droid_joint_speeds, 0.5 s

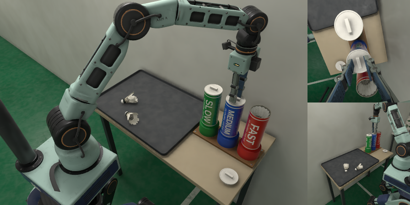R joints 23 38 -25 68 15 77 53, 497 -356 272, 0 0 -100, 99 -16 0, 30. Torso joints 280. Camera -214 -517 845, 60 46 -66, 56 -82 -6

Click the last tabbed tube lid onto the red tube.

[0.01, -0.03, -0.01, -0.07, -0.01, 0.10, 0.01, 0.78, 0.000]
